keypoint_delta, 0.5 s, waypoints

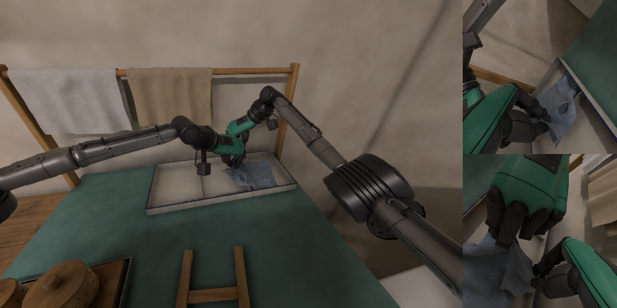R 26 324 534, 2 97 23, -100 3 -6, 0, tips 14 37 125, 24 48 125, 6 49 125, -10 43 58, -22 41 52. L 13 328 440, 7 91 40, -96 17 -23, 0, tips 13 -40 125, 25 -49 125, 6 -53 126, -10 -43 56, -22 -42 51. Base. Head -6 26. Camera 423, 1 55 84, 100 -1 0

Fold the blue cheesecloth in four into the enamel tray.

R545496508490499503490497505t502510497i498496498m500497498r500500499l501500499 L546495510494501498502499502t503482493i497508497m499508496r500500500l501501501 B500500500
